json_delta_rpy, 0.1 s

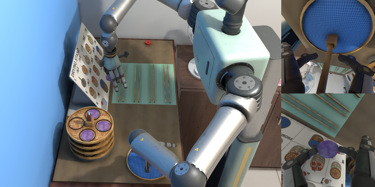R 460 -306 150, -1 0 -100, -42 91 0, 50, tips 0 -35 133, 23 91 139, 0 33 134, -23 85 142. L 338 101 77, -28 -44 -85, 95 -27 -17, 50, tips 0 34 131, 23 -99 132, 0 -33 132, -23 -102 129. Camera 559 983 1332, -13 -69 -71, -99 16 2

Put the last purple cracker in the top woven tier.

{"right": {"position": {"x": 12.7, "y": 18.8, "z": 14.8}, "rotation": {"roll": 0.0, "pitch": 0.0, "yaw": -4.1}, "grip": 0.28}, "left": {"grip": 0.40}}
